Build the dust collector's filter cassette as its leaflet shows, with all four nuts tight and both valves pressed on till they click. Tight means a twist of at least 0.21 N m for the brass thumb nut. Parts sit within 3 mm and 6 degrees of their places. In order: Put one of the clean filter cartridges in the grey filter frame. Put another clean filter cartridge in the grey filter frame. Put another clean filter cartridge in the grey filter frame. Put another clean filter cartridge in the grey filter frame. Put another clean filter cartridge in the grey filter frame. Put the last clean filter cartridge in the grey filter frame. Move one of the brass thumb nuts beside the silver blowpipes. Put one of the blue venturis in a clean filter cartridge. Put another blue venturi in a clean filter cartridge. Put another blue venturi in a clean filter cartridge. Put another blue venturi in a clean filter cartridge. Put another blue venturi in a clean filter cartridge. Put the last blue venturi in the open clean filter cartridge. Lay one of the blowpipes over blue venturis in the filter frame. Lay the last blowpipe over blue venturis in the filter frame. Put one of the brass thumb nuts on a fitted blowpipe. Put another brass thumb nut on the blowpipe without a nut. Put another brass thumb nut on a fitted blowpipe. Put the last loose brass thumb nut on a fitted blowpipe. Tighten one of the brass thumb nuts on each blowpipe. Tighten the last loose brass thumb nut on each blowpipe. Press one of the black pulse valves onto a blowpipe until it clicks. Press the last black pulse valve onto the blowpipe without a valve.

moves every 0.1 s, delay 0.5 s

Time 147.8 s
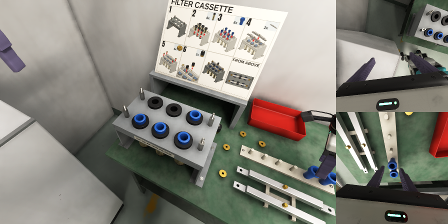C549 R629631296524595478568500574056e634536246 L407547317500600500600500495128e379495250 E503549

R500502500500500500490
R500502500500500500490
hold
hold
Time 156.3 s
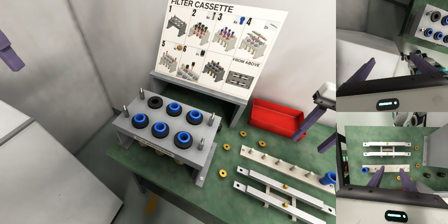C549 R606605304485597480418499558056e634534245 L407547317500600500600500495128e379495249 E503549

R535528487494495502500
R521527492497497501500e496505513
R508522497499498500500
R502512500
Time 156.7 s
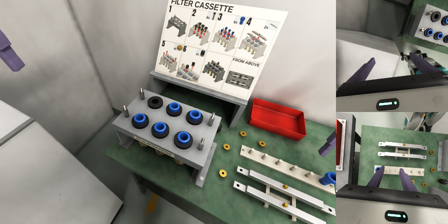C549 R627613296481593470414499551056e635537242 L407547317500600500600500495128e379495249 E503549

hold
hold
hold
R499510501
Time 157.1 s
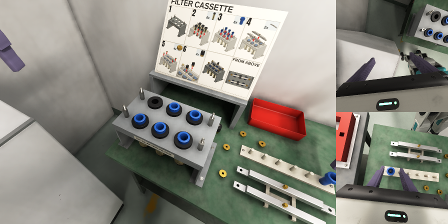C549 R639625291479590462411499546056e633541247 L407547317500600500600500495128e379495249 E503549

R499520501499501499500
R499522500
R500519500500500500460
R500513500501500500460
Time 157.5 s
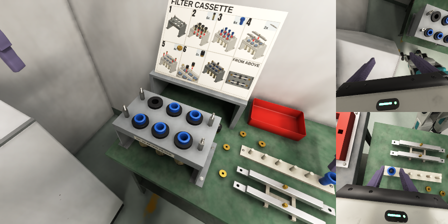C549 R639627291480590462411499546056e633541248 L407547317500600500600500495128e379495249 E503549

R500508500500500500460
hold
R500501501500500500460
R500500501501500500465
